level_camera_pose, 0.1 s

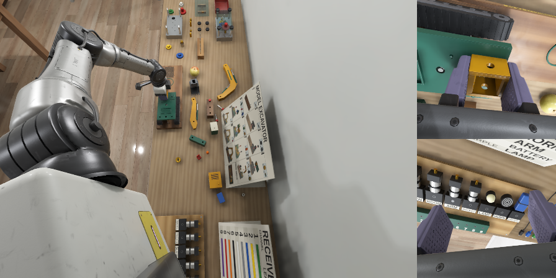R 30 727 -314, -1 100 -2, 50 -1 -86, 94. L -232 823 569, 0 100 1, -5 -1 100, 39. Base. Head 61 69. Camera 937, 0 93 36, 100 0 0
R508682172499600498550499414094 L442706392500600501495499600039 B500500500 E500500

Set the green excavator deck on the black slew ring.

R508682172499600499550499414094 L442707392500600501495499600027 E499500
